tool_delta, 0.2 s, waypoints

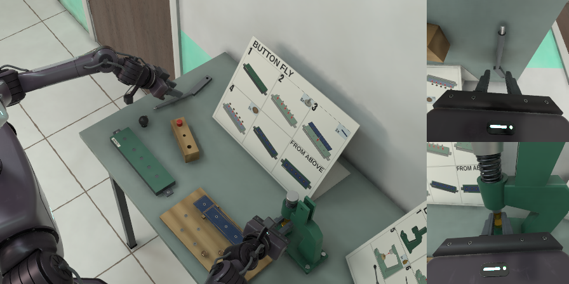R 195 1318 711, 61 41 68, 75 0 -66, 15. L -117 1335 1194, 59 74 32, -49 0 87, 34. Base. Camera 1388, 0 80 59, 100 0 0

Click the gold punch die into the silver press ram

R504501498500501500485 L500500500
